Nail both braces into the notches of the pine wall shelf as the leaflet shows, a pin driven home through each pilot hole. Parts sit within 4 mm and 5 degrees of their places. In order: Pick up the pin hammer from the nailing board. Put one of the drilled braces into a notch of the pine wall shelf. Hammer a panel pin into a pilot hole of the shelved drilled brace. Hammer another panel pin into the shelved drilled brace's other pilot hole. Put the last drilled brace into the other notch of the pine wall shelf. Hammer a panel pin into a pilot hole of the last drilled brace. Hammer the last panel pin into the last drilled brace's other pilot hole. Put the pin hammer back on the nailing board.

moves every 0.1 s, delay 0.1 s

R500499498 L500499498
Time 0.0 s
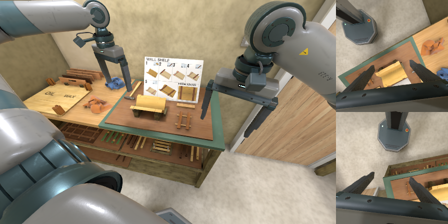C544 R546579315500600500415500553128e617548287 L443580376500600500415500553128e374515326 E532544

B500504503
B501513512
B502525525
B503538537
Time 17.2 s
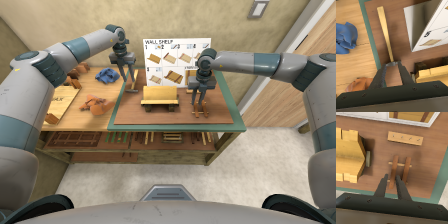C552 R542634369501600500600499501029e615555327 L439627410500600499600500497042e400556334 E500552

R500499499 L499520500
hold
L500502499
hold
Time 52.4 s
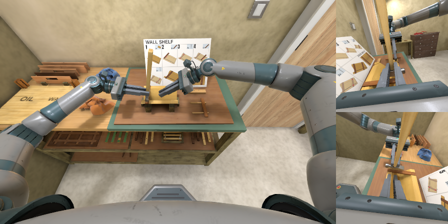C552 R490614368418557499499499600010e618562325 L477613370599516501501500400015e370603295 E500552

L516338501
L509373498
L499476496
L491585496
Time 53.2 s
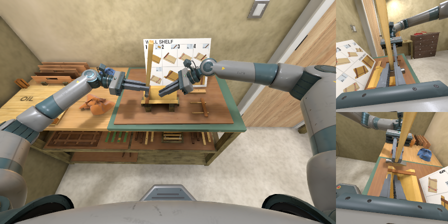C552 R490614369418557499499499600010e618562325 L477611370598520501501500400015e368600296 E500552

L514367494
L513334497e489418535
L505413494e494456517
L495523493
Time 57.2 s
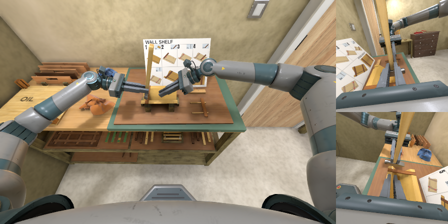C552 R490614369418557499499499600010e618562325 L476609369598521501501500400015e366598295 E500552

L500512498
hold
hold
hold
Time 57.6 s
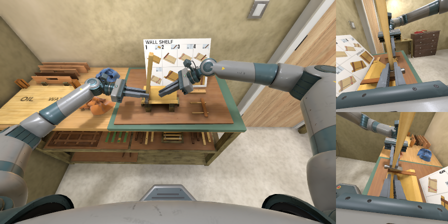C552 R490614369418557500499499600010e618562326 L476615369598520502502500400015e367601294 E500552

hold
hold
L505461497
L509417496
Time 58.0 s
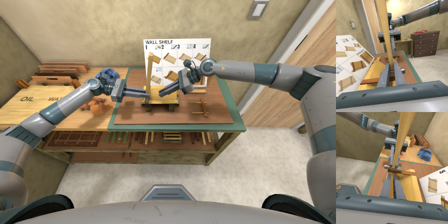C552 R490614369418557499499499600010e618563326 L476615369598520502502500400015e367601294 E500552

L512367497
L511360496e493434530
L505435497e498471514
L497538498e503519493
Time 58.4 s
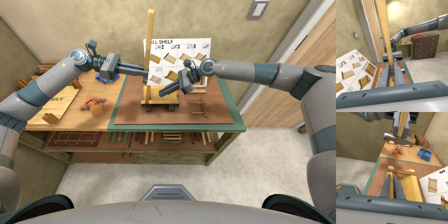C552 R490614368418557499499499600010e618562325 L479576368598522502502500400015e364585300 E500552

L488631500e510565474
L483671500e521582468
L487617497
L499501495
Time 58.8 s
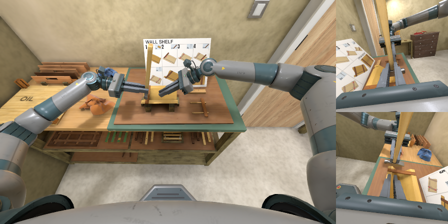C552 R490614368418557499499499600010e618562325 L476614369598520501501500400015e366597295 E500552

L508407496
L513351499e483423534
L512359500
L505458498
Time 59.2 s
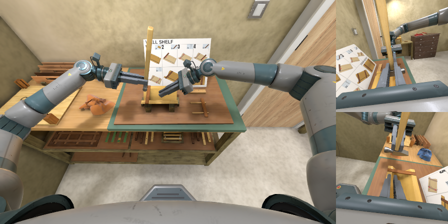C552 R490615368418557499499499600010e618563325 L478585369598522502502500400015e364591297 E500552

L496566498
L487646499
L483663498e521576470
L492573494e507531485
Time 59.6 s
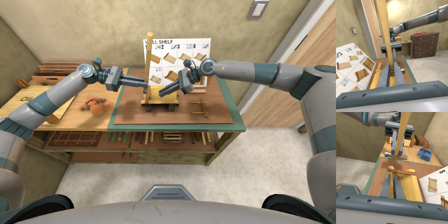C552 R490614369418557500499499600010e618562325 L476605369598520501501500400015e365593297 E500552

L505453492e490476506
L512382491e480435524
L514333498e486420535
L510386497
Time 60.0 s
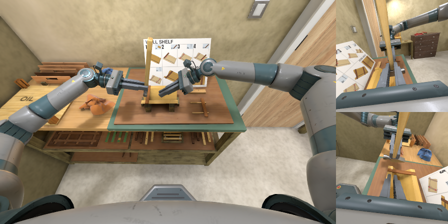C552 R490614368418557499499499600010e618563325 L477594368598521502502499400015e364594295 E500552

L502491498
L495596499
L489658501e518578472
L489651500e522570475
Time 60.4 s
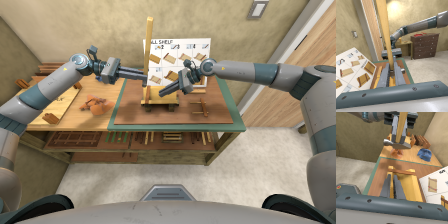C552 R490614369418557500499499600010e617562326 L477592368598521501501500400015e363587299 E500552

L498548499e508520494
L508429500e493467516
L514366500e485432531
L516333502e491421539
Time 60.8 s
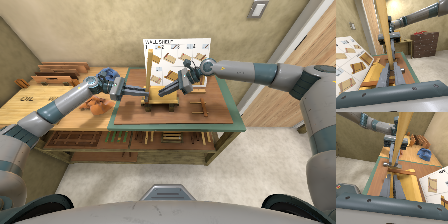C552 R490615369418557499499499600010e618562326 L477605369598520502502499400015e367600294 E500552

L508413497e498461520
L497523496e502514494
L486623497e508562473
L479668500e518581467
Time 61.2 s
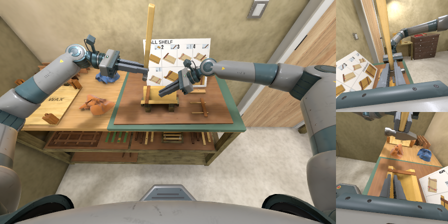C552 R490614369418557500499499600010e617562326 L478583369598522501501500400015e363583302 E500552

L483625499e517557478
L497511500e502504500
L509406501e488453521
L517350502e486425536
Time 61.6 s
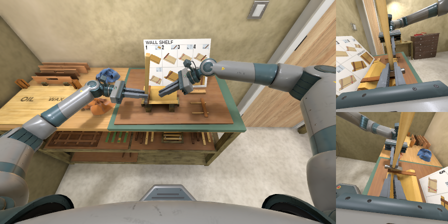C552 R490614369418557500499499600010e618562326 L475614369598519501501499400015e368603293 E500552

L517358499e494434533
L509458495e501483511
L498566495e506536486
L488646496e513572470
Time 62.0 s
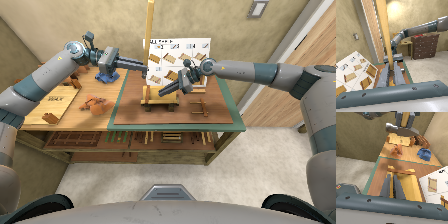C552 R490614369418557499499499600010e617562326 L479578370597523501501500400015e363581303 E500552

L484661495e520577469
L493571495e509533486
L505451497e494478510
L512378498e483434528
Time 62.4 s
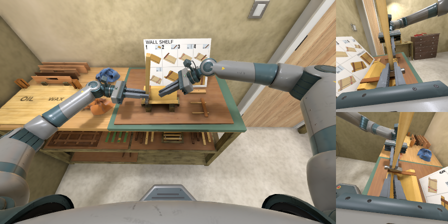C552 R490614369418557500499499600010e618562326 L475616369599517502502500400015e369604293 E500552

L512333501e487420536
L505405497
L498515495
L492621497
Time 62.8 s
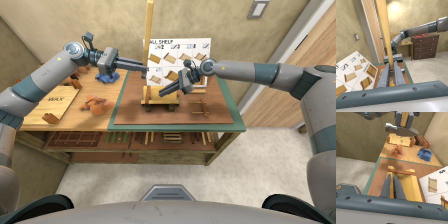C552 R490614369418557499499499600010e617562325 L478576369597523502502500400015e363581302 E500552

L488672499e523583470
L493611498
L504490497
L508438496
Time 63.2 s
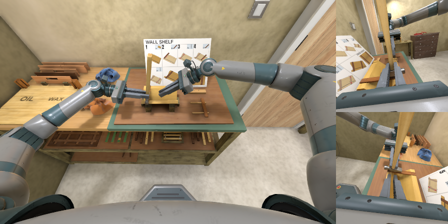C552 R490614369418557499499499600010e618563325 L476617369599517501501500400015e369603293 E500552

L505464499
L499520498
L496545499
L497535499
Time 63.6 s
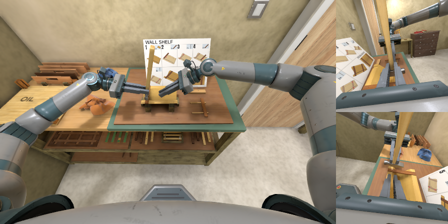C552 R490614369418557499499499600010e617562326 L476610369598521501501500400015e366598295 E500552

L498520498
L500510498
L500505498
hold
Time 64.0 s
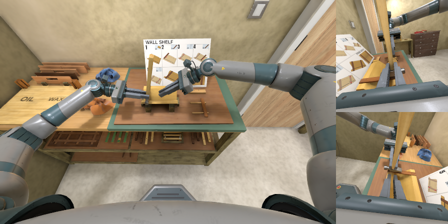C552 R490614369418557500499499600010e618562326 L476617369598520502502500400015e368603294 E500552

hold
hold
hold
L500498498
L502462498e492478509
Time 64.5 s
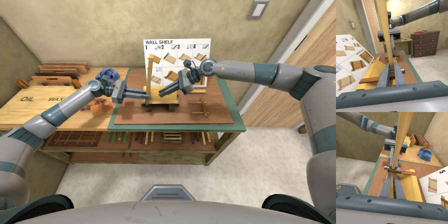C552 R490614369418557499499499600010e618563326 L476617369598520502502500400015e368603294 E500552

L505417498e486458516
L509368499e486437527
L512358497e493434531
L506433498e499471515
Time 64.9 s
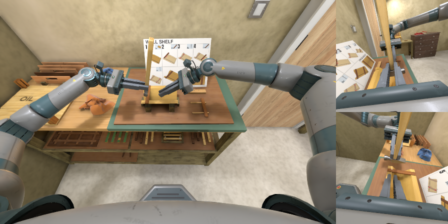C552 R490614368418557499499499600010e618562325 L477595369598521502502500400015e364591297 E500552

L495537500e505521493
L485634502e512566474
L480674503e523583470
L487601500
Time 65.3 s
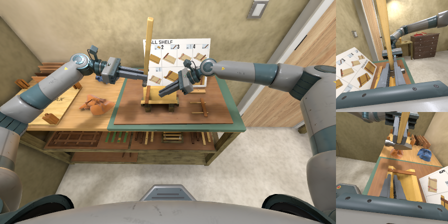C552 R490614369418557499499499600010e617563326 L476593369598521501501500400015e364591298 E500552

L501478496
L510386494
L515333496e483419533
L510375494
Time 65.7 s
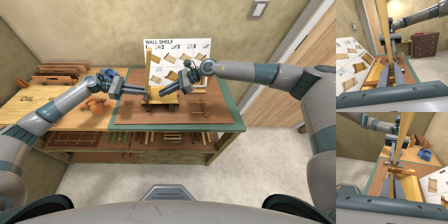C552 R490614368418557499499499600010e618562325 L475603369598520502502499400015e365596295 E500552

L501481495
L492589498
L485659500e517578471
L485656499e522572474
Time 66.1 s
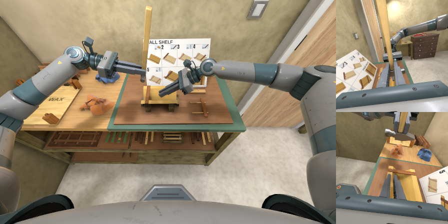C552 R490614369418557500499499600010e617563326 L476585369598522501501500400015e362586299 E500552

L495552496e506522491
L507430496e490467512
L513363493e479427528
L514343495e487425532
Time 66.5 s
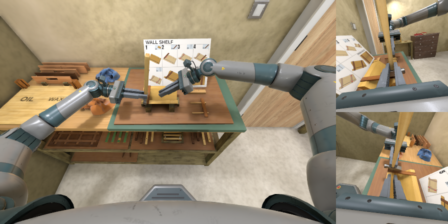C552 R490614369418557500499499600010e618562325 L474612368598519501502499400015e366600293 E500552

L507435495
L498546499
L490640502
L488671501e526581473
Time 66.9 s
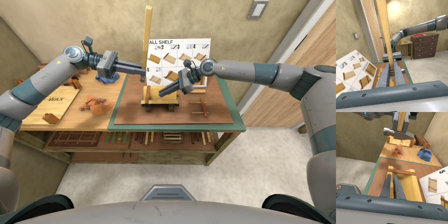C552 R490614369418557500499499600010e617563326 L476583368597523502501500400015e362585299 E500552

L496588497e513538487
L507464494
L512385493
L515332499
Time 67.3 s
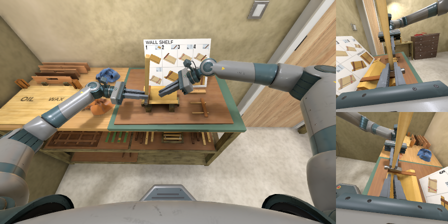C552 R490614369418557500499499600010e618563326 L475616368598518501502499400015e367602293 E500552

L508384497
L499491497e500497502
L489598498e507547480
L482661502e517575470
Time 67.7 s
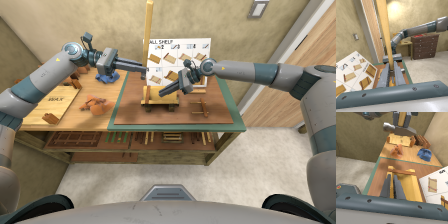C552 R490614369418557499499499600010e617562326 L477577368597523502501500400015e362583301 E500552

L484645501
L496538498
L510420497
L516364497e482430530
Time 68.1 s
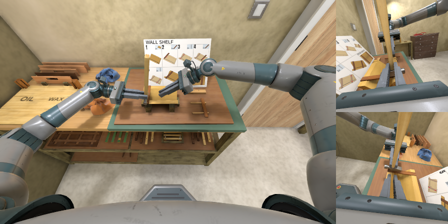C552 R490614369418557500499499600010e618563326 L473617369599516501501500400015e368604292 E500552

L517348500e490427535
L509438497
L499547496
L488640497
